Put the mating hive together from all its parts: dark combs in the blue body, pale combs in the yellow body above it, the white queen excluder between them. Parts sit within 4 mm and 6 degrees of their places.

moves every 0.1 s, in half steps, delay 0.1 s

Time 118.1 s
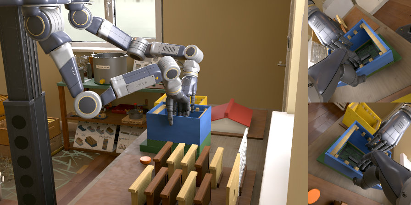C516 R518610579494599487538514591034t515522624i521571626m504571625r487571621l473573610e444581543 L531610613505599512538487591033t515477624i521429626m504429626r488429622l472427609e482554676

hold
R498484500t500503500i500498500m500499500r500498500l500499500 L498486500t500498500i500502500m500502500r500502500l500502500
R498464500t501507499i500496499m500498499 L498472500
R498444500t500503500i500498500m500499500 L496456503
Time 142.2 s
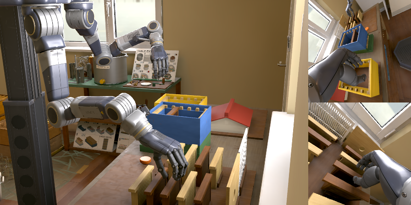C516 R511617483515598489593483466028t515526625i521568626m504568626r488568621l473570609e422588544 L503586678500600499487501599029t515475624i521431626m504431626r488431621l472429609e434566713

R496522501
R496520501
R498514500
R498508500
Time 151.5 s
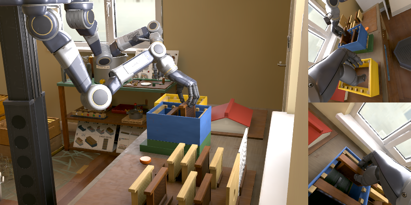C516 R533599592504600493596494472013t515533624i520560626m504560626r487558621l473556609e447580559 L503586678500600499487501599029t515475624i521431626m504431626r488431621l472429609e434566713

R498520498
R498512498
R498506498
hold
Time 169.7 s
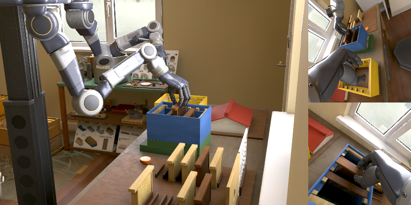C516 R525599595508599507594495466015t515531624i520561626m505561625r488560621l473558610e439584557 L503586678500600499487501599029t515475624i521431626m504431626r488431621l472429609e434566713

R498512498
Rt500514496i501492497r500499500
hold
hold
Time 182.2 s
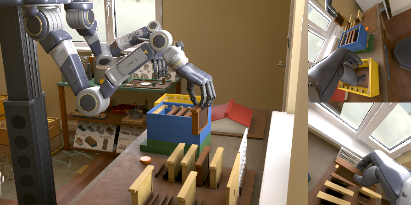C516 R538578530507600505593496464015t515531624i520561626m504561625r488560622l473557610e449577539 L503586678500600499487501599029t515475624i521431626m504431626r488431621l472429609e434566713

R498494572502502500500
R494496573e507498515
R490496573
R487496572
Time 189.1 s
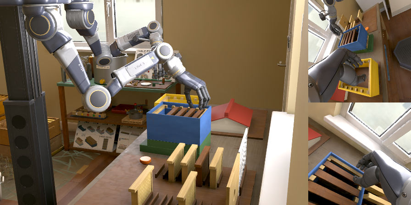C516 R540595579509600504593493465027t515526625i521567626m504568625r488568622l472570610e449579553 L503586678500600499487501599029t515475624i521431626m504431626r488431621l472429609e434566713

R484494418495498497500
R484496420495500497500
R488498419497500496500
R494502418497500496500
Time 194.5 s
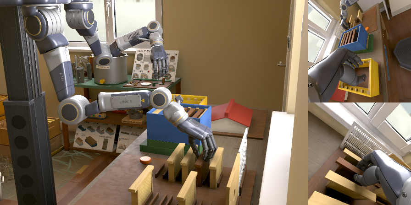C516 R539622526512599500593489466016t515532625i521562626m503563625r487562622l472558610e432586544 L503586678500600499487501599029t515475624i521431626m504431626r488431621l472429609e434566713

R502442498
R502428500
R500422500
R498422500e527486481
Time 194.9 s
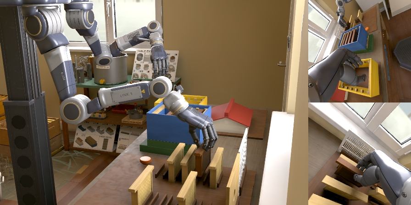C516 R540611526512599499593488466016t515532625i521562626m503562625r487562622l472558610e434585543 L503586678500600499487501599029t515475624i521431626m504431626r488431621l472429609e434566713

R496422503
R493424505
R487428515502502502500
R477432527
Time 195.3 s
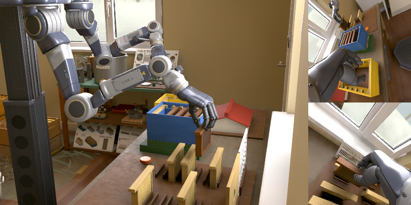C516 R540594527512599499593488466016t516532625i521562626m503562625r487562622l472558610e439582540 L503586678500600499487501599029t515475624i521431626m504431626r488431621l472429609e434566713

R471440538502502502500
R468450547502502502500
R464464556502502500500
R461480563
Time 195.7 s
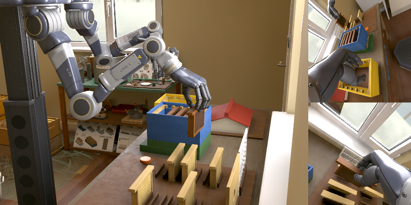C516 R533580536512599501593490464015t516532624i521562626m503562625r487562622l472558610e442581541 L503586678500600499487501599029t515475624i521431626m504431626r488431621l472429609e434566713

R457490563
R453494560500500502500
R452494558t500515495i500490496m501497499
R452494558
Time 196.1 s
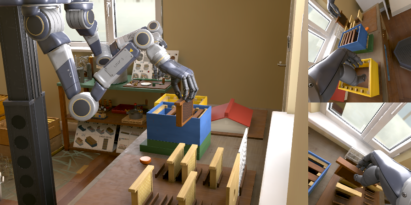C516 R525578549512599501592490463015t516532624i521562626m503562625r487562622l472558610e439583545 L503586678500600499487501599029t515475624i521431626m504431626r488431621l472429609e434566713

R452494558
R453494560
R453494562
R457494561
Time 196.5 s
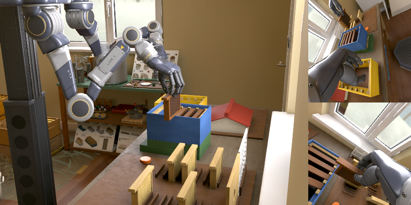C516 R514576564511599501592490463016t515532624i521562625m504562625r487562622l472558610e435585549 L503586678500600499487501599029t515475624i521431626m504431626r488431621l472429609e434566713

R459496563
R464496566
R473498570
R484500572
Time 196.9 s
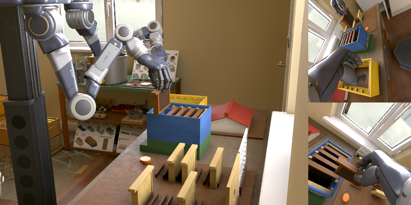C516 R506575579511599501592490463016t515532624i521562625m504562625r487562622l472558610e437585553 L503586678500600499487501599029t515475624i521431626m504431626r488431621l472429609e434566713

R497502570
R511504567e538482519
R516510560
R516516550
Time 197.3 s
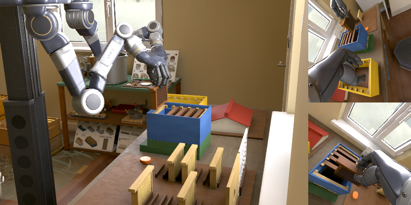C516 R506576595511599501592490463016t515532624i521562625m504562625r487562622l472558610e444582558 L503586678500600499487501599029t515475624i521431626m504431626r488431621l472429609e434565713

R511514537
R507508523
R502504512
hold
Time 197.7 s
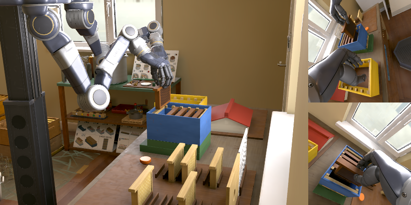C516 R509579602511599501593490463016t515532624i521562625m504562625r487562622l472558610e446581560 L503586678500600499487501599029t515475624i521431626m504431626r488431621l472429609e434566713

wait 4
R497498496
hold
hold
hold
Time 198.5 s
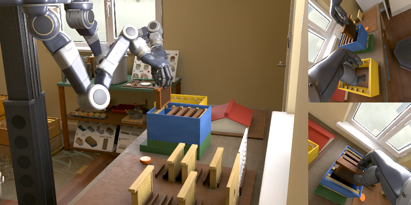C516 R509579602511599501593490463016t515532624i521562625m504562625r487562622l472558610e446581560 L503586678500600499487501599029t515475624i521431626m504431626r488431621l472429609e434566713

R495508497
R495516497
R497524496498500502500
R497528496498498502500
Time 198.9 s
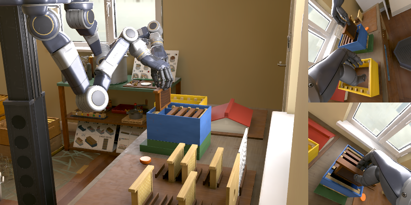C516 R509582602511599501593491463016t515532624i521562625m504562625r487562622l472558610e444582560 L503586678500600499487501599029t515475624i521431626m504431626r488431621l472429609e434566713

R497530496
R498532498
R498534498
R498534498
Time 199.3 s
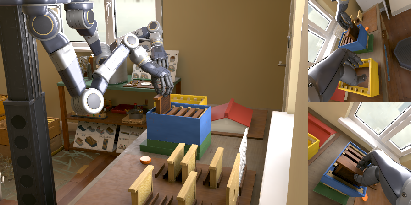C516 R509590602510600501593491464016t515532624i521562625m504562625r487562622l472558610e439584558 L503586678500600499487501599029t515475624i521431626m504431626r488431621l472429609e434566713

R498532498
R497532496
R497530496
R498526498
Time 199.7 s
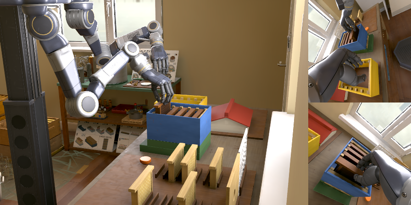C516 R509597602510600501593491464015t515532624i521562625m504562625r487562622l472558610e436585557 L503586678500600499487501599029t515475624i521431626m504431626r488431621l472429609e434566713

R498518498
R498512498
hold
R498500498
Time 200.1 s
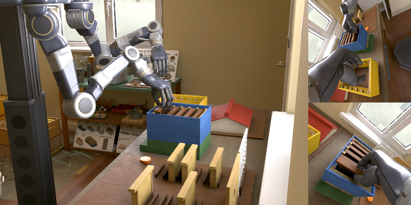C516 R509601602510600501593491464015t515532624i521562625m504562625r487562622l472558610e433586556 L503586678500600499487501599029t515475624i521431626m504431626r488431621l472429609e434566713

hold
hold
R498504498
R497510496r501497499
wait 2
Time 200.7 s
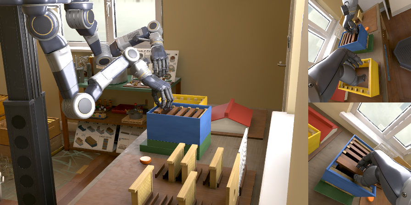C516 R509602602510600501593491464015t515532624i521562625m504562625r488562622l472558610e432587556 L503586678500600499487501599029t515475624i521431626m504431626r488431621l472429609e434566713

hold
Rt500508498i500495499m500498500r500499500
Rt500501500i500499500m500499500r499500500
Rt500499500i500502500m500502500r500502500l500502500
Rt500497500i500503500m500503500r500503500l500503500
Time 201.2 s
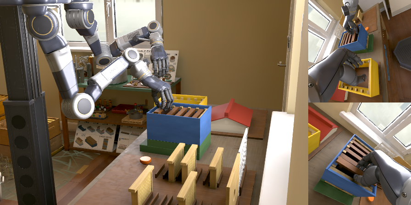C516 R509602602510600501593491464017t516531625i521562626m504562625r488562622l472558610e432587556 L503586678500600499487501599029t515475624i521431626m504431626r488431621l472429609e434566713

Rt500497500i500504500m500505500r501504500l500505500
Rm500503500r500503500
Rt500498500m500501500r500503500l501508500
Rl500507500
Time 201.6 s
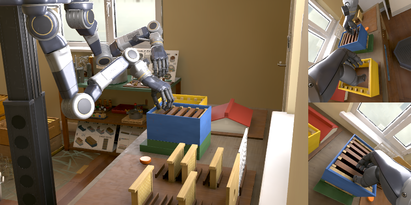C516 R509602602510600501593491464024t515528625i521566626m504567625r488566622l472562610e432586556 L503586678500600499487501599029t515475624i521431626m504431626r488431621l472429609e434566713

R498500498
hold
hold
hold
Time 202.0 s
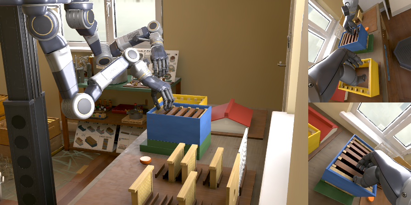C516 R509602602510600501593491464025t515527625i521567626m504566625r488568622l473569610e432586556 L503586678500600499487501599029t515475624i521431626m504431626r488431621l472429609e434566713

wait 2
R498480498t500497500i500502500m500503500r500502500l500502500
R499462496
R510454480502500502500
R525456462504500501500
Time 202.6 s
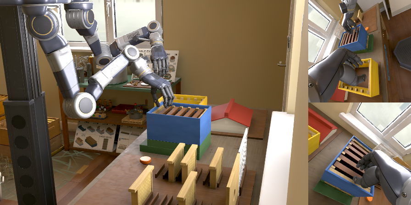C516 R509598602510600501593491464029t515525625i521568626m504569625r488569622l473571610e434586557 L503586678500600499487501599029t515475624i521431626m504431626r488431621l472429609e434565713

R538468446506500499500
R544482434506500499500
R547490430506500501500
R550494431506500501500
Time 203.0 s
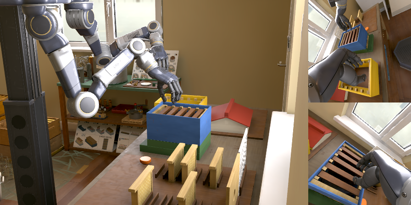C516 R517592591509599505593493464030t515524625i521569626m504569625r488570622l473571610e437585555 L503586678500600499487501599029t515475624i521431626m504431626r488431621l472429609e434566713

R548498432506500499500e512494477
R545502430504498499500
R543502428504498499500
R543500428506500499500
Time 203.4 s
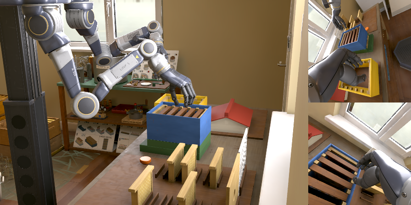C516 R529592574509599509593495465030t515524625i521569626m504569625r488570622l473571610e440583549 L503586678500600499487501599029t515475624i521431626m504431626r488431621l472429609e434566713

R543500428506500499500
R543500428506500499500
R541500429506500499500
R541500429506500499500
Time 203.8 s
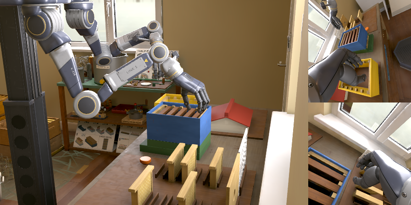C516 R538592561509599513594497465030t515524625i521569626m504569625r488570622l473571610e443582546 L503586678500600499487501599029t515475624i521431626m504431626r488431621l472429609e434566713

R543500428506500499500
R543500428504500499500
R541502429504500499500
R541504427506500499500
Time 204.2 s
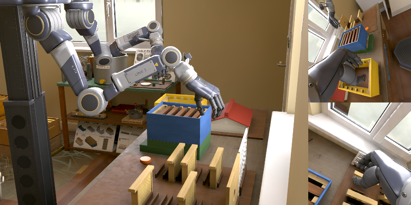C516 R548592545508598517594498465030t515524625i521569626m504569625r488570622l473571610e449577541 L503586678500600499487501599029t515475624i521431626m504431626r488431621l472429609e434566713

R543504426506500499500
R543502428506500499500
R544500430506500499500
R544502434506500499500
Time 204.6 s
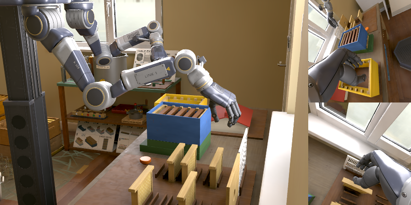C516 R558593530508597522594500466030t515524625i521569626m504569625r488570622l473571610e456571536 L503586678500600499487501599029t515475624i521431626m504431626r488431621l472429609e434566713

R540512443
R532522455
R523522469
R513518483
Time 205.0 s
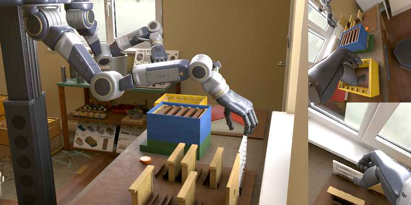C516 R568597516508597525594501466030t515524625i521569626m504569625r488570622l473571610e465560530 L503586678500600499487501599029t515475624i521431626m504431626r488431621l472429609e434566713

R505510493
hold
hold
hold
hold
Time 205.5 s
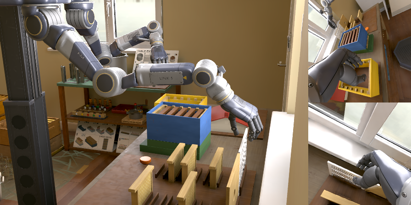C516 R570599515508597524594501466030t515524625i521569626m504569625r488570622l473571610e465559530 L503586678500600499487501599029t515475624i521431626m504431626r488431621l472429609e434566713

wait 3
R496504503
R496510503
R496516501
R496518501
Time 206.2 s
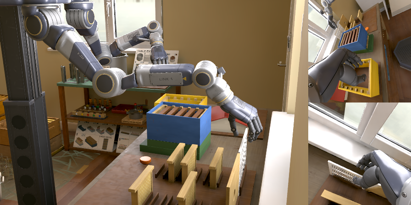C516 R570600515508597524594501466030t515524625i521569626m504569625r488570622l473571610e465560531 L503586678500600499487501599029t515475624i521431626m504431626r488431621l472429609e434566713

R498518500
R498516500
R498512500
R498508500
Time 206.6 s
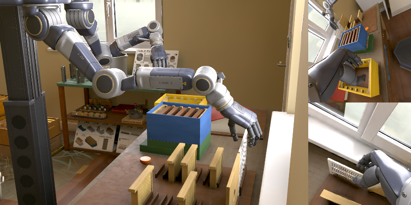C516 R569605515508597524594501466030t515524625i521569626m504569625r488570622l473571610e465560531 L503586678500600499487501599029t515475624i521431626m504431626r488431621l472429609e434566713

R498502500
hold
hold
Rt500506500i500494500m500496500r500495500l500496500
Rt500507500m500495500r500494500l500495500
